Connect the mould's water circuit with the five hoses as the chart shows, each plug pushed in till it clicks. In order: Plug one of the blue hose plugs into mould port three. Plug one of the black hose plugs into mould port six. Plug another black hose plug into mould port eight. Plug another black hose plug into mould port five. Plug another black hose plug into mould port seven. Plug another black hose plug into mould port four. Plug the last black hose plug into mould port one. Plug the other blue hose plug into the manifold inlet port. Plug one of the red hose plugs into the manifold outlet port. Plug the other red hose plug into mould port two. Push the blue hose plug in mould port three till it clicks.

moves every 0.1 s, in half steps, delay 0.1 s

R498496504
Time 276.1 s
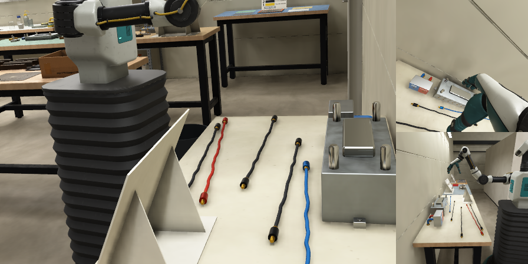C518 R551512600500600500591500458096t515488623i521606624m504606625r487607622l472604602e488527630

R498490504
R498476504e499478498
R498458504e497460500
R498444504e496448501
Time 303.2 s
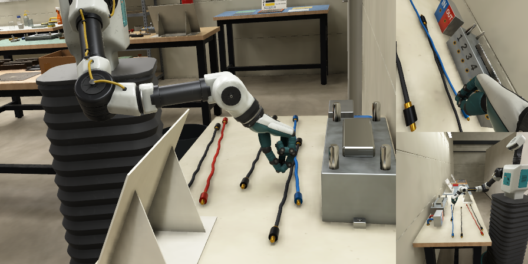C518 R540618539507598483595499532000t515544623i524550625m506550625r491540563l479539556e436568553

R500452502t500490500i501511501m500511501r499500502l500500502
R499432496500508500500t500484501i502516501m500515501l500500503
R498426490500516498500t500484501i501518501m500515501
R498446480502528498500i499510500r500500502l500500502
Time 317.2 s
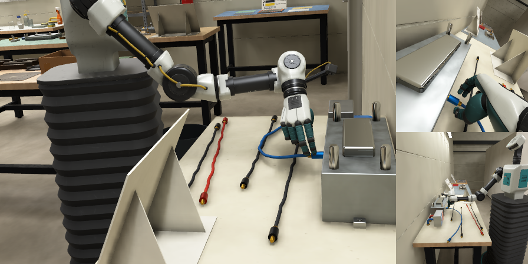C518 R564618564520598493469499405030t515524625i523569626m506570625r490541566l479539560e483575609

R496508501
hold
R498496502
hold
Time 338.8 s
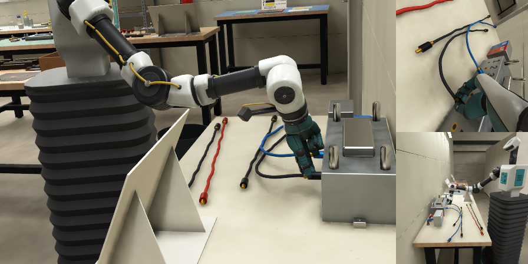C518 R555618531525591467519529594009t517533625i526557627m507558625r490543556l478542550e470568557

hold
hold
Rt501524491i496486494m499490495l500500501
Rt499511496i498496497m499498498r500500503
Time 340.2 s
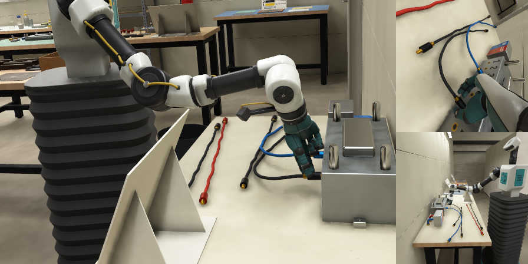C518 R555618531525591467519529594030t515524624i524570625m507570625r490540566l478540559e470568557

R491478504500504500500l501499501
R481458506500512500500
R473448508500536500500
R472454510502564502500
R479464509509588504500
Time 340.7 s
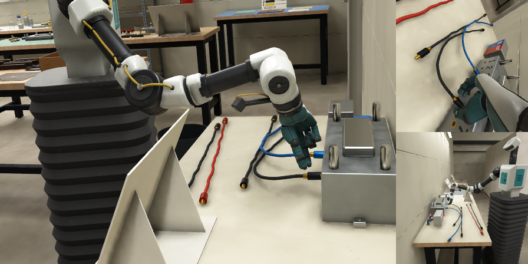C518 R551611532519591463534529589030t515524624i524570625m507570625r490540566l479539560e462571553

R487476507515600505500
R495486503519606504500
R496490501523608501500
R498492500524606497500
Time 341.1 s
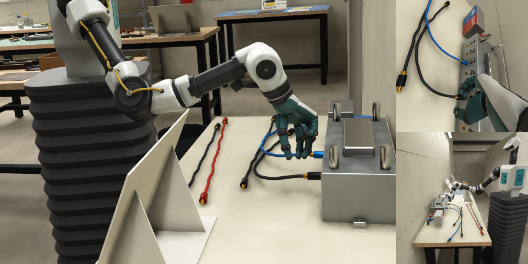C518 R548608532495594467578524558030t515524624i524570625m507570625r490540566l479539560e459573553

R496494499523606495500
R495496497522606489500
R497496497519606486500
R499498496517604482500
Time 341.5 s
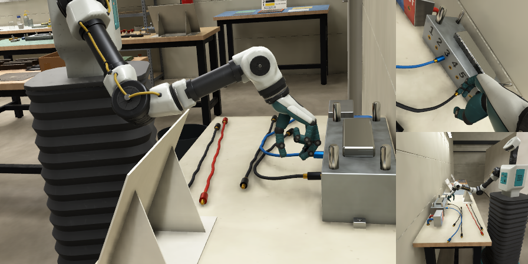C518 R547607533483598492598516494030t515524624i524570625m507570625r490540566l479539560e457575555

R502500498514604481500
R503504497511604477500
R504506499507606476500
R506506499501604477500
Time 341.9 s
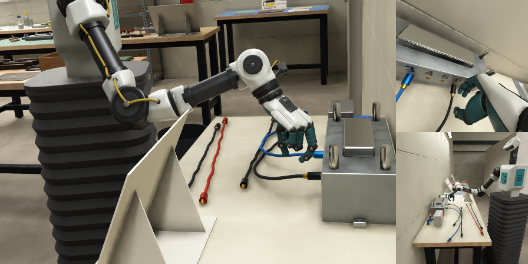C518 R549608532501599511566507425030t515524624i524570625m507570625r490540566l479539560e456581563

R510508500497604478500
R515512501496598482500
R517514502495588487500
R516520501494572493500
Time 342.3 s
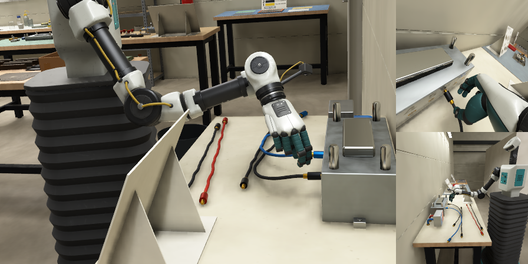C518 R551610531520598502504502400030t515524624i524570625m507570625r490540566l479539560e466581576

R516528501498560498500
R510532500500538500500
R504528501500518500500
R498524500
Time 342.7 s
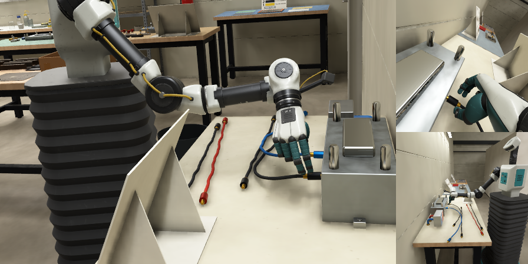C518 R555617530521598493469500405030t515524624i524570625m507570625r490540566l479539560e475576581

R498516502
R497508503
hold
hold
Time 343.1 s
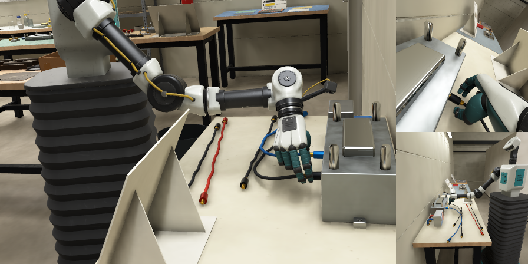C518 R555620530521597493468500405030t515524624i524570625m507570625r490540566l479539560e475576582

hold
Rt500504500i500496500m500496500
hold
Rt500504500m500496500
Rt500504500i500496500m500496500
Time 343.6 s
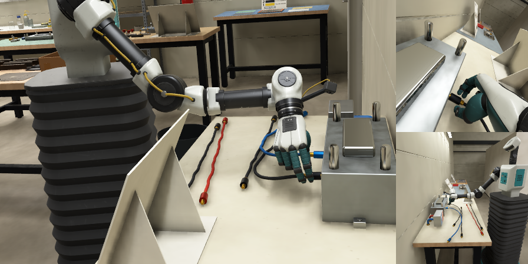C518 R555620530521597493468500405024t515528624i524566625m507566625r490540566l479539560e475576582

Rm500496500
Rt500503500i500496500m500496500
Rt500499500i500496500m500495500
Ri500496500m500495500
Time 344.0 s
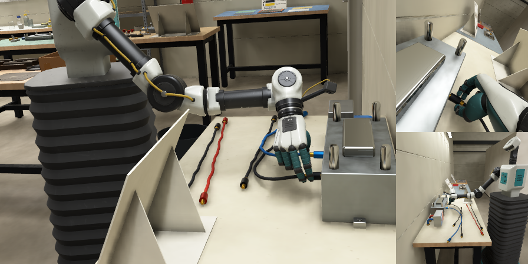C518 R555620530521597493468500405017t515530624i524562625m507562625r490540566l479539560e475576582

Ri500496500m500495500
Ri500501500m500495500
Rm500495500
Rt500505499i499498499m499498499
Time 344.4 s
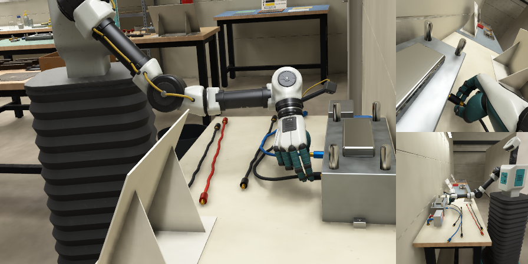C518 R555620530521597493468500405015t515528624i524561625m507556626r490540566l479539560e475576582

Rt501516496i498492498m499495497r500501498l500501498
Rt502525491i498487496m499490494r500500497l500500497
R498494500500496502500t503527490i498487495m499488493l501500497
R500492498502490508500i498487495r500500497l501500497
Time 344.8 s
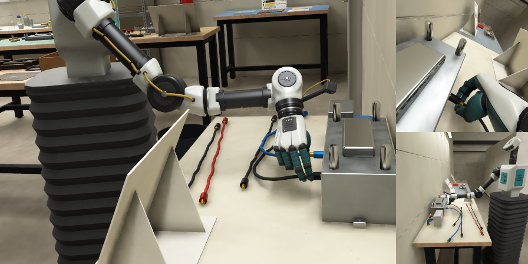C518 R555620530521598493469500405011t515531624i524559625m507556625r490540563l479539557e475576582

R500490498502488508500r500500497
R502492500501492506500t503526490i498486495m499488494r500500497l500500498
R507494503r500500497l500500498
R513494503
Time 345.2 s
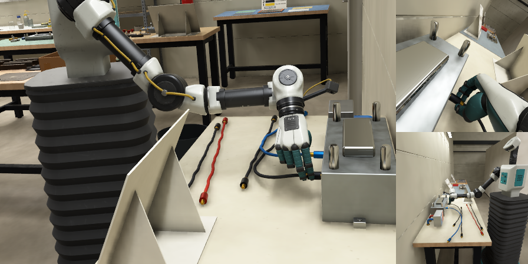C518 R555620530516599495474500403011t515531624i524559625m506556625r490540560l479539554e476575581

R517492504500498500500t503527490m499487494r500501497l500501498
R521492504
R521494504
R523492503i497485495r499501499l500501499
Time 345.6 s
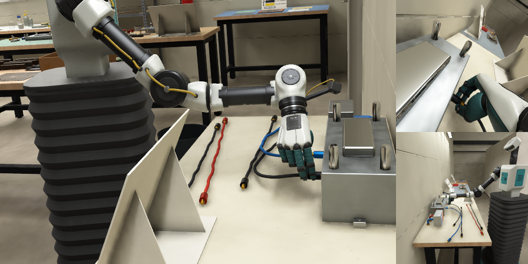C518 R556619530515599496474500403011t513531624i524559625m505555625r491541557l479540552e478573582

R526492505500498498500
R528492504
R528494504i497484494m500486493r500501499l500501499
hold
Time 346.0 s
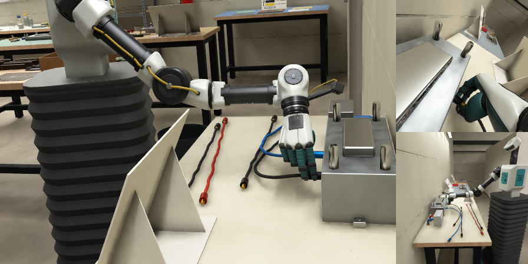C518 R556619530514599495474499403011t511532624i524560626m504556626r490542557l478541552e480571582

R519494504
R511494504501498494500
R504494501501500494500
R500496500499500494500
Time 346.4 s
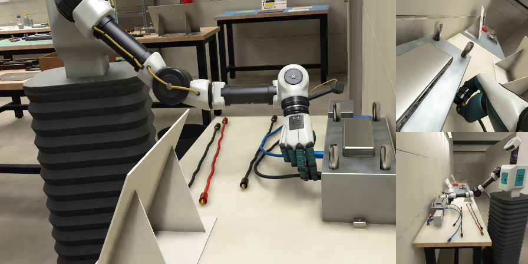C518 R557619530515599496474500403011t511532624i523560626m503556626r490542556l478542551e480572582

R498496500
hold
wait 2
Rt506525491i498486495m502488493r500501500l500500501
Rt505513497i499496498m502497497r500499504
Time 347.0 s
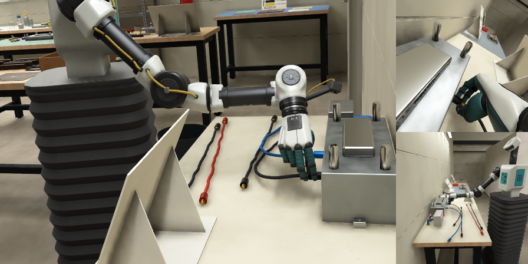C518 R556619530517598495474500403011t512531624i524559626m503555625r490542556l478542551e478574581

Rt504498500i500506499m502509499r500498508l501499504
Rt503493500i500510499m502513500l501498505
Rt503492501i500509500m502514501r500500503
Rt501494500r500500502
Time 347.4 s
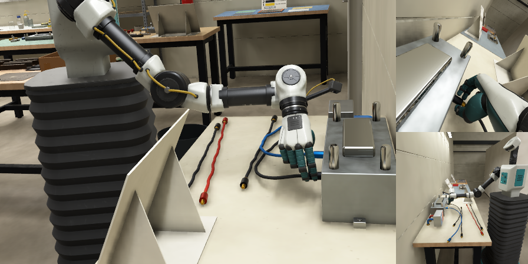C518 R557619529517598495474500403027t515526624i524568625m506568625r490540564l479540556e478574581

Rt500498500i500501500m501502500r500500502l500500502
hold
Rr500500502l500500502
Rr500500501
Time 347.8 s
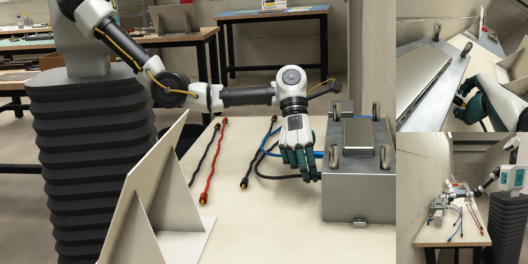C518 R557619529517598495474500403030t515524624i524569625m507570625r490540566l478540559e478574581

hold
Rl500499501
hold
R497496503500502498500
R493498506499506496500l501500500
R487502507498510492500
hold
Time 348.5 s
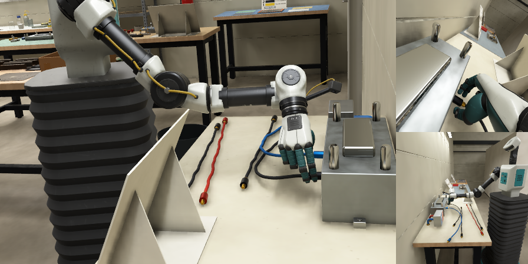C518 R556619530518598494473500404030t515524624i524569625m507570625r490540566l478539560e477574581

hold
hold
hold
R497496503
Rt500504500i500496500m500495500
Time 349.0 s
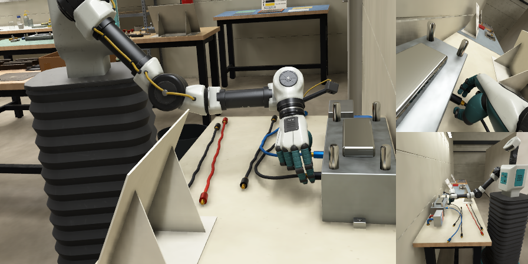C518 R555620530520598493470500405030t515524624i524569625m507570625r490540566l479539559e476576582

hold
R498496502t500504500m500495500
Rt500504500i500496500m500495500
Ri500496500m500495500
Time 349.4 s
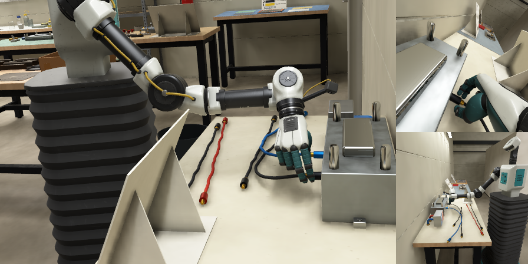C518 R555620530520598493470500405022t515528624i524565625m507564625r490540566l479539559e476576582

Rt500504500i500496500m500495500
Rt500504500i500496500m500495500
Rt500499500i500496500m500495500
Ri500501500m500495500
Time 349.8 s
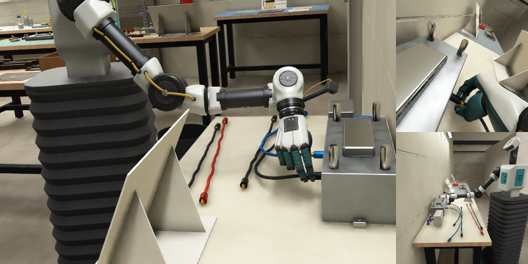C518 R555620530520598493470500405014t515530625i524561626m507558626r490540566l479539559e476576582

Rt500506498i499498499m499497498
Rt501518495i499493498m499494497r500500497l500500498
Rt502522493i499490497m499493495
Rt502519494i499491497m499492496r500500497l501500497
R498494500501496504500t502520494m499491496r500500497
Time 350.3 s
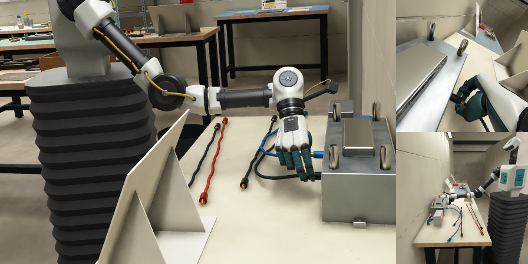C518 R555620530520598493470500405011t515532624i524560625m506557625r490540564l479539558e476576582

R500490498502492508500i498490497r500500497l501500498
R500490500502492508500t502520493r500500497l500500498
R500492502t502522492i498489496m500490495r500500497l500500498
R505494505m500489495l500500498
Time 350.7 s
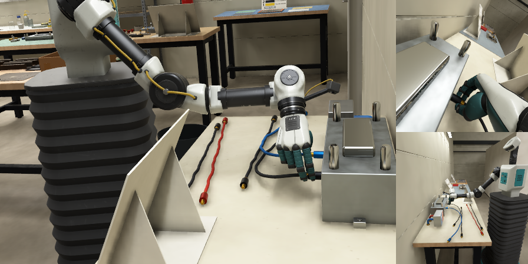C518 R555619530517598495473500404011t515532624i523561625m505557625r490540561l479539555e477575581

R511494504500500500500t502523492i498488496r500501497l500501498
R515492505500498500500t503524491i498487496m499488494l500501498
R519492504500498500500t503527489i498486495m499487493
R521492504t504527489r499501499l500501499
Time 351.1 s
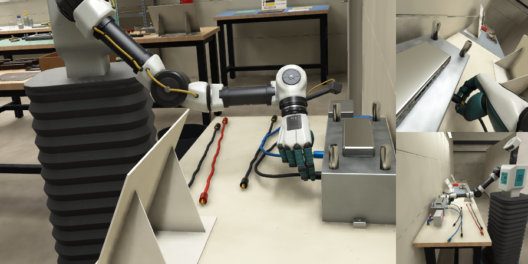C518 R556619530515599495474499404011t514533624i523561626m505557625r490541557l479540552e479573582

R523494503l500501499
R525494503
R527494502r500501499l500501499
hold
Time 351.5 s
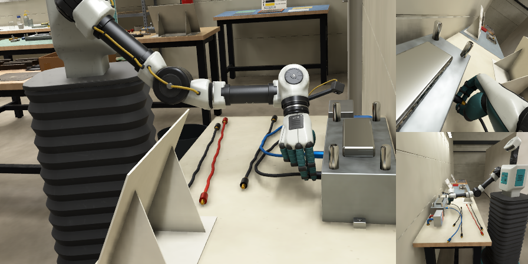C518 R557619530514599495473499404011t513533624i522561626m505557625r490542557l478541551e481571582

hold
R511492504
R505494503
R498494502501500496500
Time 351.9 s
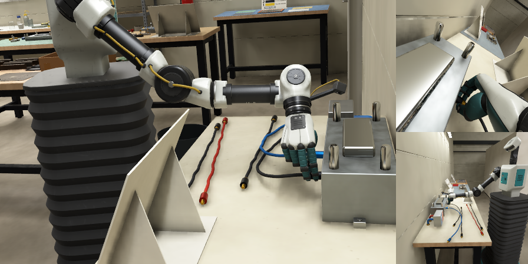C518 R557619530515599495473499404011t513534624i522561626m505558625r490542556l478542551e480572582

R496494501499500496500
R496496501499500496500
hold
hold
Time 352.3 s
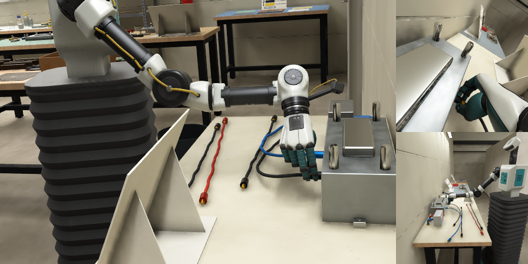C518 R557619530517599495473500404011t514533624i523561626m505557625r490542556l478542551e478573582

Rr500501500
Rt503519493i499490496m500492495r500500502l500499501
Rt502504499i500500499m501502499r500498506l501498505
Rt501494500i501506500m501510500r500498505l501498507
Rt501492500i501507500m501510500r500499507l501498506
